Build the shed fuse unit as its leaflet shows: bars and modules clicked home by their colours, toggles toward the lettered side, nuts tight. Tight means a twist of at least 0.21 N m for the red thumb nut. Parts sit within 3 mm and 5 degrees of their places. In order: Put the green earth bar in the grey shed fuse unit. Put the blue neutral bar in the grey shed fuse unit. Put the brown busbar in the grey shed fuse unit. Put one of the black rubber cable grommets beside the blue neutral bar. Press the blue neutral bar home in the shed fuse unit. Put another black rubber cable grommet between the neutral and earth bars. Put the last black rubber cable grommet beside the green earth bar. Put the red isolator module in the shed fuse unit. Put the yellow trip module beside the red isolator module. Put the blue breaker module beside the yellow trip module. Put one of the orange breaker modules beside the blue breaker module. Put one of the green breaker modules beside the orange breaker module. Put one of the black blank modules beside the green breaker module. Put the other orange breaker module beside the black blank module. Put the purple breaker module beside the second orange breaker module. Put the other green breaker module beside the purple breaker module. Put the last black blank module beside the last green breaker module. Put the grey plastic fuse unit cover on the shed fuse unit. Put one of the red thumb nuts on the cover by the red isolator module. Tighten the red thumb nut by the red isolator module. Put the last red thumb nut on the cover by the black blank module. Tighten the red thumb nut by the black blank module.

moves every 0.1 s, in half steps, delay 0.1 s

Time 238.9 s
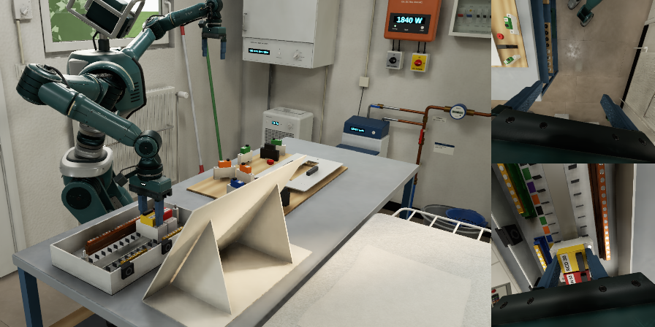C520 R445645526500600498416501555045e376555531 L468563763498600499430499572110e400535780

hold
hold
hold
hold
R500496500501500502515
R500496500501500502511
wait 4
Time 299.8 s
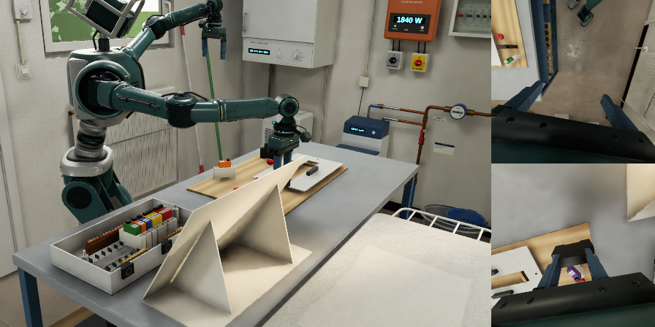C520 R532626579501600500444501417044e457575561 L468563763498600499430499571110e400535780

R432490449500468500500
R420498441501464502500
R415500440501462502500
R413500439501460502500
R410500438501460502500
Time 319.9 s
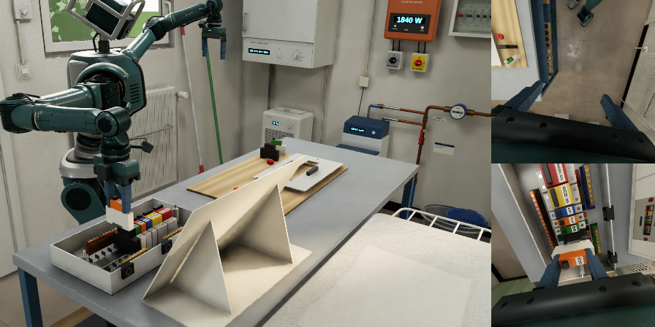C520 R427627503499600502583502445044e360575534 L468563763498600499430499572110e400536780

R499546496
R500548500
R500542500
R501532502
R501520502
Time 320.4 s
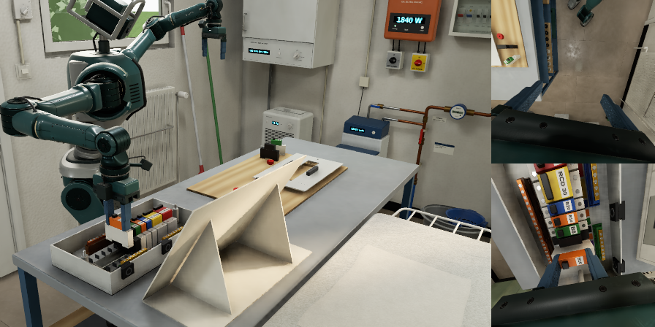C520 R426638502499600502584502445044e360577534 L468563763498600499430499571110e400536780

R501512502
R501506502
R501506504
R503506503
R501504502
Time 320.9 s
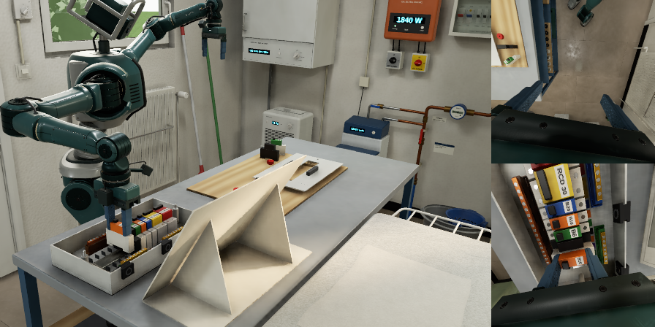C520 R427640503499600502584502445044e361578534 L468563763498600499430499571110e400536780

R500504500
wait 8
R500500500
hold
hold
hold
R501500502
R501504502e500506500
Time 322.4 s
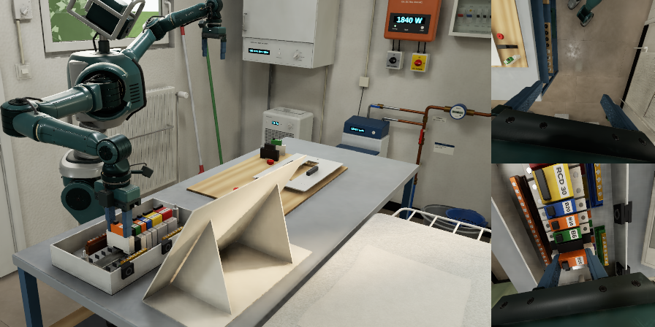C520 R427641503499600502584502445044e361578534 L468563763498600499430499572110e400536780

R500506500e502508499
R500506500
R500504500
R500504500
R500504500
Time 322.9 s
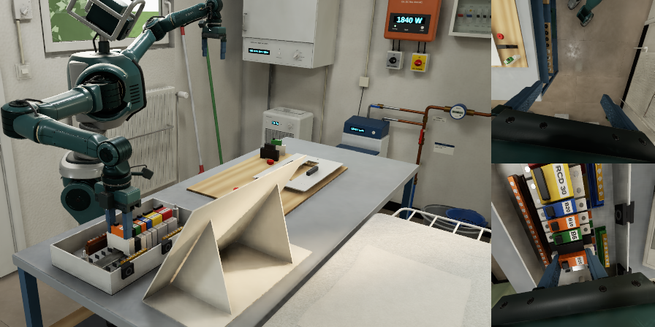C520 R427643503499600502584502445044e361579534 L468563763498600499430499571110e400537780

hold
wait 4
R500500500
R500502500
R500504500
R502504499
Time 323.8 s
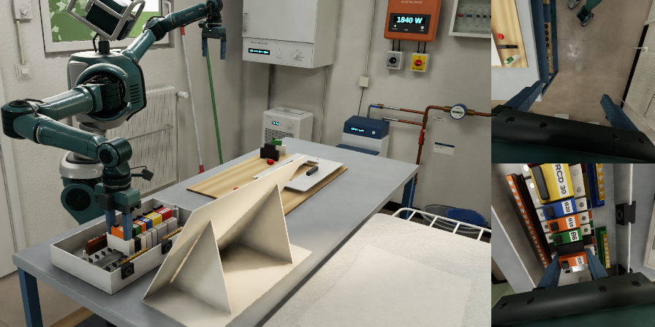C520 R427643503499600502584502445044e361579534 L468563763498600499430499572110e400537780

R502506499
R500508500
R501510502
R501510502
R500510500
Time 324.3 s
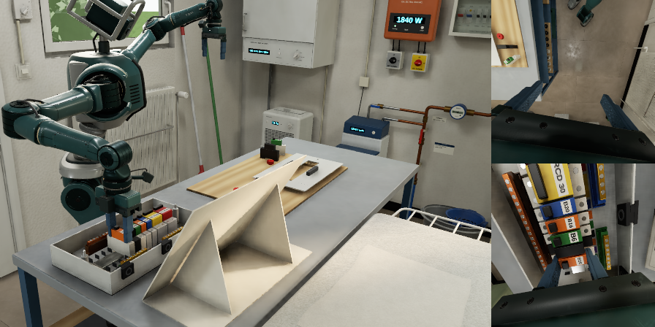C520 R427645503500600502584501445044e361579534 L468563763498600499430499572110e400536780

R502512499
R503514501
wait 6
R503510501
R503506501
R503502501
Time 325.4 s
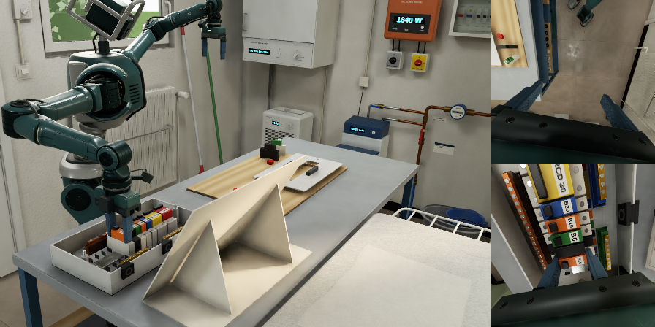C520 R427645503500600502584501445044e361579534 L468563763498600499430499571110e400537780

R503500501
R503498501
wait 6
R503498501500500500514
R503498501500500500512
hold
hold
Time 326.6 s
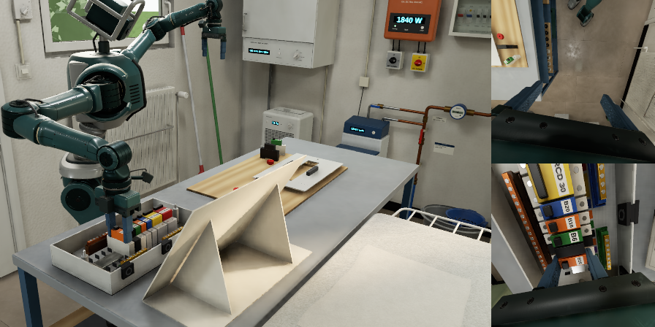C520 R427645503500600502584501445044e361579534 L468563763498600499430499572110e400537780

hold
hold
hold
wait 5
R500492500
R500480500
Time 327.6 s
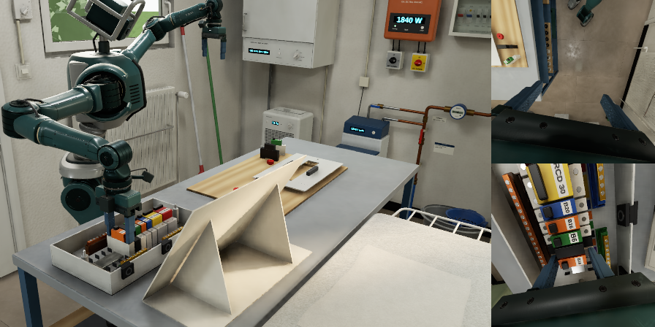C520 R427645503500600502584501445056e361578534 L468563763498600499430499571110e400537780

R498464501e498500501
R501454502e496498501
R510458509500498500500e504496499
R520470520e511496496
R540484538500496500500
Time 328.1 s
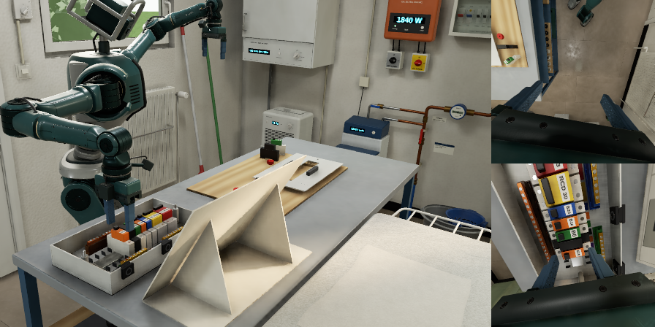C520 R428635504500600502584501446056e361578534 L468563763498600499430499572110e400536780

R557494555500492500504
R569500570501490502500
R574502577500490500500e557502481
R577502580500490500500e561504481
R577500578502490499500e568502483
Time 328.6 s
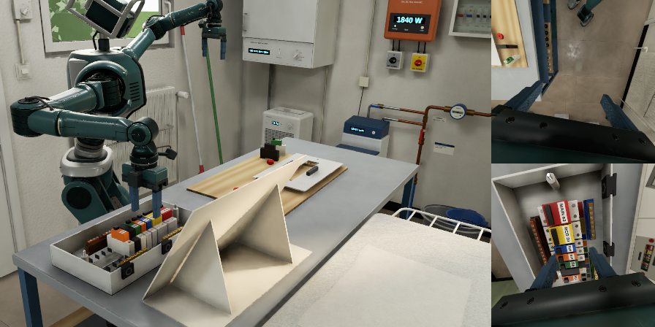C520 R444634520499600501588501452060e373577529 L468563763498600499430499571110e400536780

R579498579502490499500e575496484
R577500578500490500500e581494489
R577500580500490500500e585494493
R577500580500490500500e589494498
R578500577501490497500e591494504
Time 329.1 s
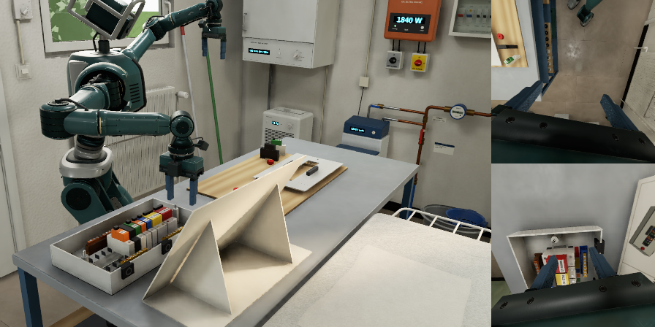C520 R465634541499600501592502460060e396576527 L468563763498600499430499572110e400536780

R577500578501490497500e593494510
R577500578500490500500
R576498576500490500505
R578500577500490500500
R577500578502490499497
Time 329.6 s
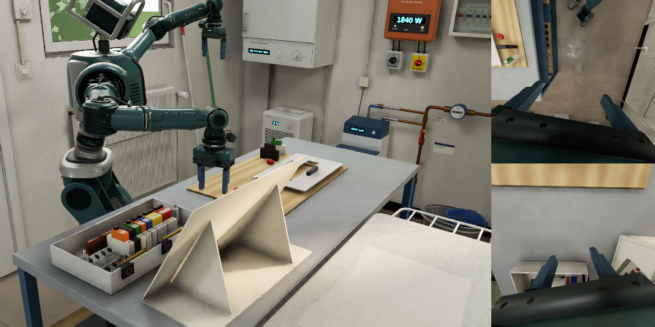C520 R485634561499600501595502469065e421573532 L468563763498600499430499572110e400536780

R577502578502490499500
R577500580499490498500
R578502582499490498500
R575504579499490498500
R567510571500492500500
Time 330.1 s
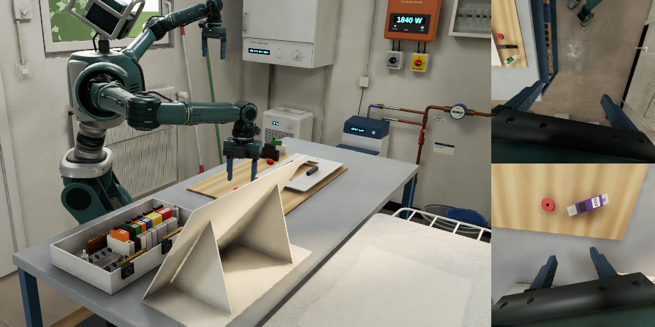C520 R505634582498600501597502477062e445573546 L468563763498600499430499572110e400536780

R557514560502492499505
R541512540
R526504524499496498497
R513500512
hold
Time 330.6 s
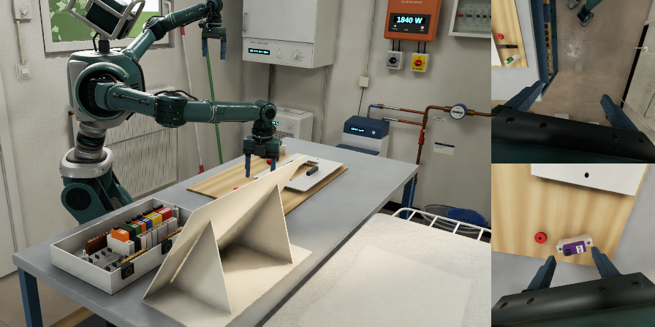C520 R517637594498600501598502483064e454574556 L468563763498600499430499572110e400536780

hold
hold
hold
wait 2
R499504498500500500497
R501510497500500500496
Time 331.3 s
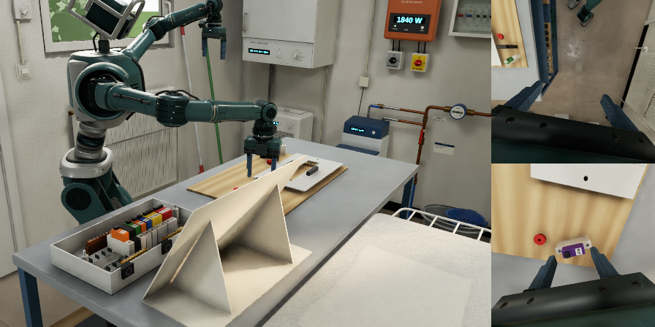C520 R517637594499600501598501483064e454574556 L468563763498600499430499571110e400536780

R501520497500500500506
R501526497
R500530500
R500530500
R500524500
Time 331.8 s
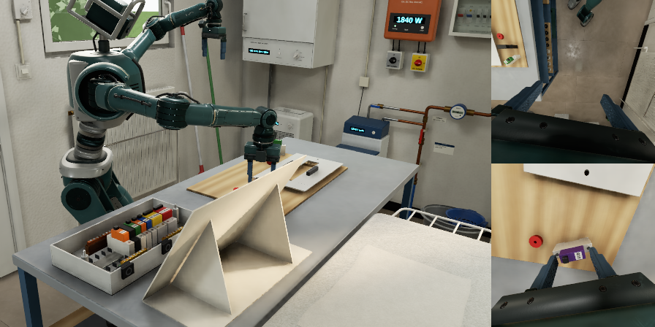C520 R517643594499600501598502483060e455577557 L468563763498600499430499571110e400536780

R500514500
hold
hold
hold
R499502498500500500472
hold
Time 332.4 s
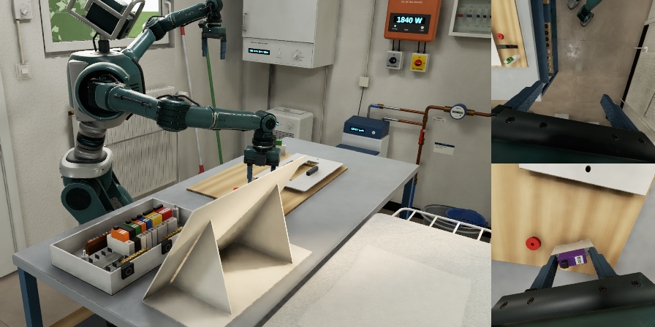C520 R517645594499600501598501483059e454577557 L468563763498600499430499571110e400536780

hold
hold
hold
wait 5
R500492500
R500482500
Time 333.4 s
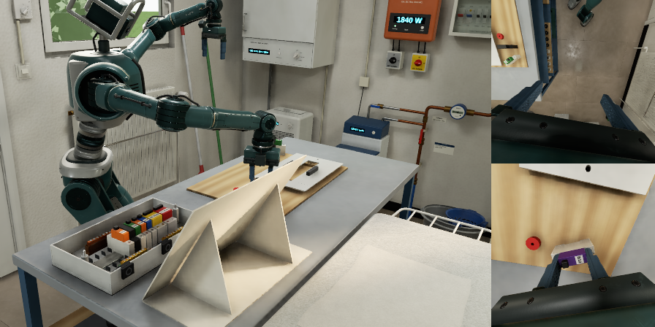C520 R517645593499600501598501483044e454577557 L468563763498600499430499571110e400536780

R501458502
R501440502
R500426500
R496426495
R485438484500502500500
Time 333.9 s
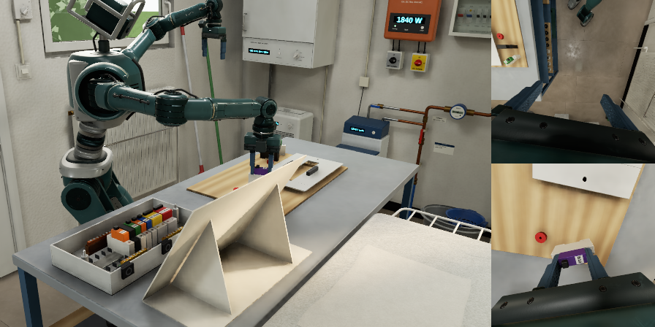C520 R517630593499600501598501483044e453572555 L468563763498600499430499571110e400536780

R472456470500504500500
R451476450501506502500
R437490434501508502500
R426500423500510500500
R420500419500510500500
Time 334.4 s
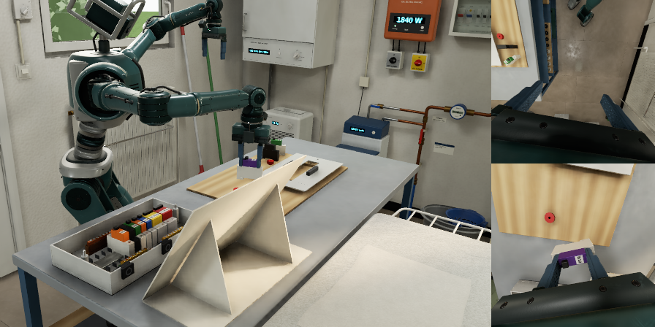C520 R504624580499600501597501477044e440571542 L468563763498600499430499572110e400536780

R418500418501510502500
R420500419501510502500
R422500418501510502500
R423500420500510500500
R421498421498510501500
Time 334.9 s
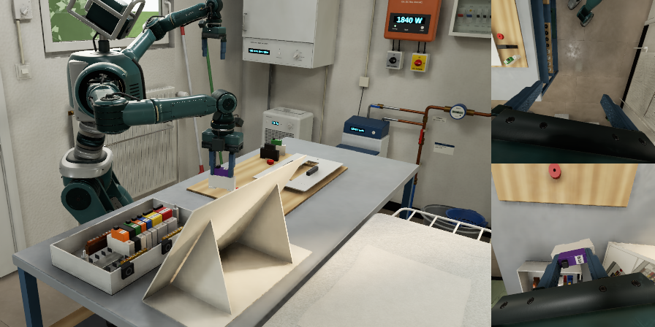C520 R483624558500600502595501468044e415573530 L468563763498600499430499571110e400536780

R423498420498510501500
R425498419501510502500e408518488 Le502500499
R423500420501510502500
R423500420500508500500
R423500420498508501500
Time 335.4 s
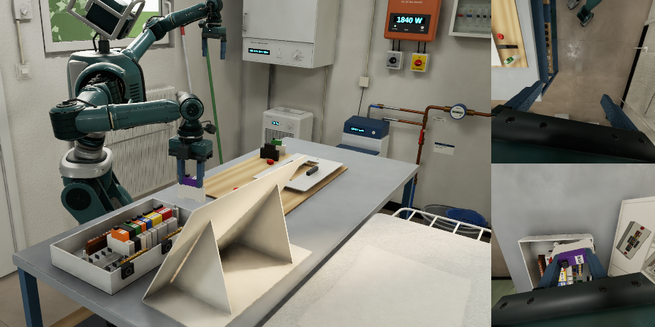C520 R462624538500600502592501460044e390577527 L468563763498600499430499571110e400536780

R423500420500510500500e418516510
R423500422500510500500e426516513
R423500420500510500500e431512515
R423498420499510503500
R422498418499510503500e442488517
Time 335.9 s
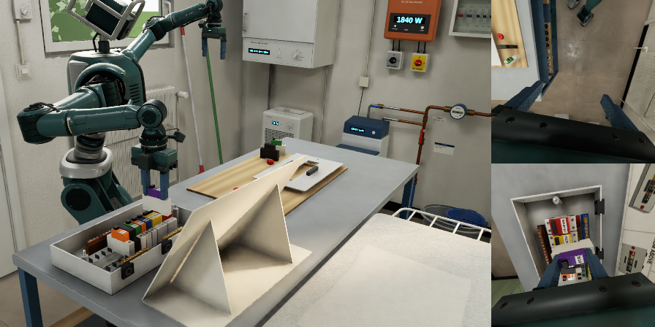C520 R442624517500600502588501452044e370580530 L468563763498600499430499571110e400537780

R425498421500510500500e449482517
R429500426500510500500e457488516
R438502438498508501500e470500511
R457510454498506501500 Le499498498
R472524470e486506508
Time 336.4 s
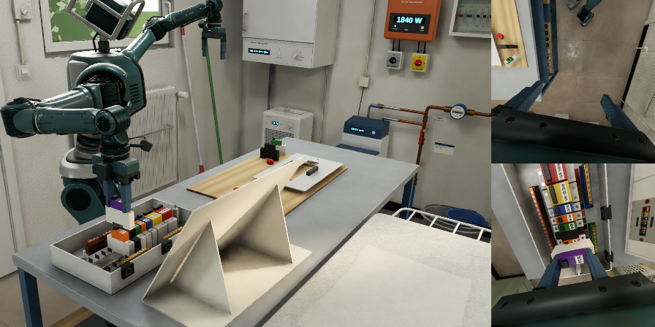C520 R425625500499600502584502445044e361578534 L468564763498600499430499571110e400537779

R486536486e493510505
R494550496e493516505
R500550500e498510501
R500548500e500510500
R500534500
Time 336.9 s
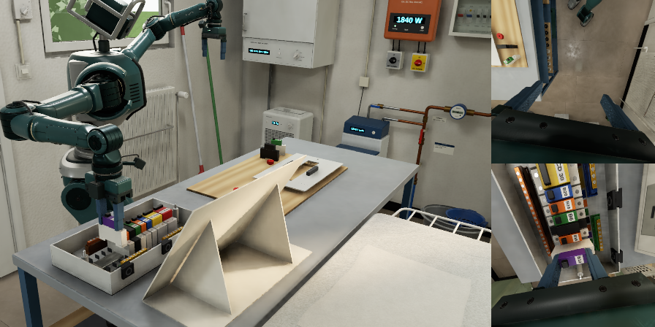C520 R423636498499600502584502445044e360581534 L468563763498600499430499571110e400536780

R502520499
R503512501
R503508503
R501506504
R501506504
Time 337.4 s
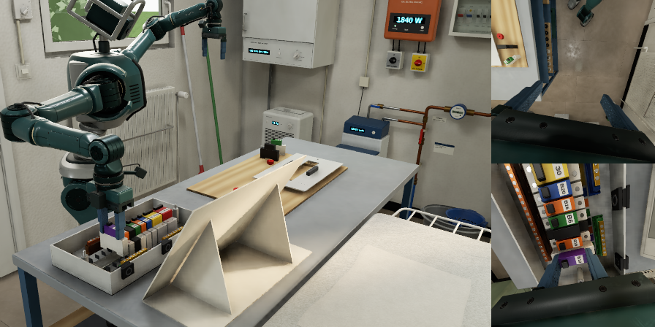C520 R424640498499600502584502445044e360581534 L468563763498600499430499572110e400536780

R501506502
R500504500
R500502500
hold
hold
R500500500
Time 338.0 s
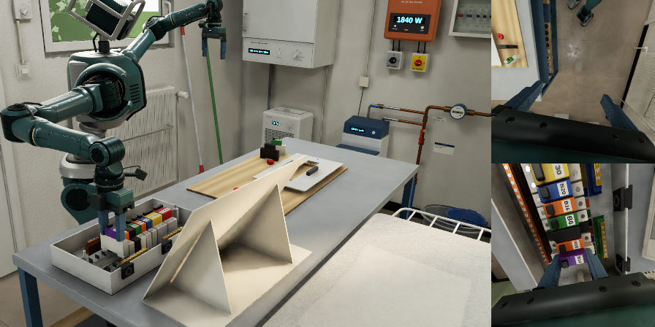C520 R424641498499600502584502445044e360581534 L468563763498600499430499571110e400536780

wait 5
R500500500
hold
R500504500500502500500
R500504500
R500504500
R500504500
R498504501
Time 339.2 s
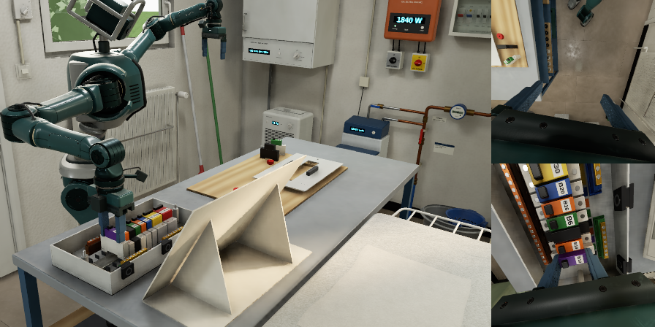C520 R424642498499600502583502444044e360581534 L468563763498600499430499571110e400536780

R498502501
hold
R500500500
hold
hold
R500500500
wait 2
R500500500
R500502500
R500504500
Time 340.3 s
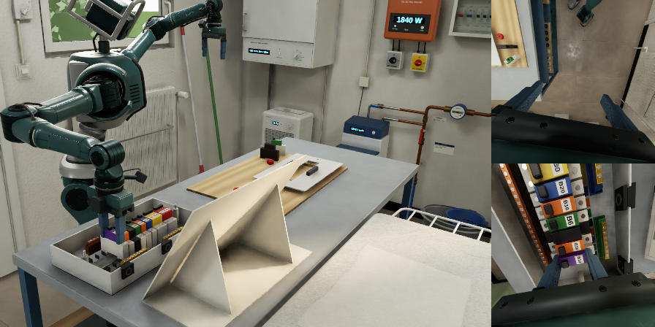C520 R424643498499600502583502444044e360581534 L468563763498600499430499571110e400536780

R500504500
R500506500
R500508500
R500510500
R500510500
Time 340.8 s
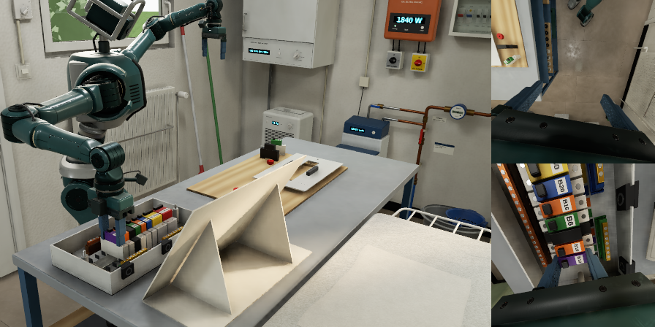C520 R424645498499600502583502444044e360582534 L468563763498600499430499572110e400536780

R500510500
R500512500
R500514500
R500516500
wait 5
R500512500
R500508500e499508503
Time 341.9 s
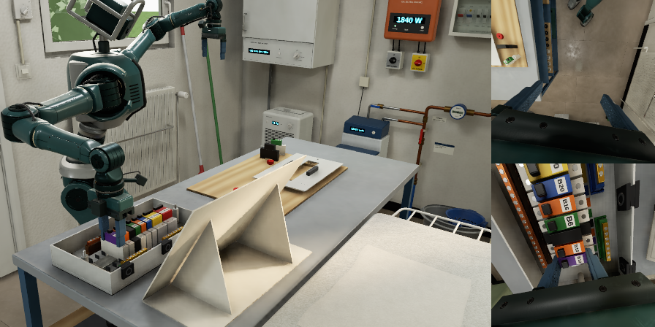C520 R424645498500600501583501444044e360582534 L468563763498600499430500571110e400536780

R500504500
R500500500
R500498500
hold
hold
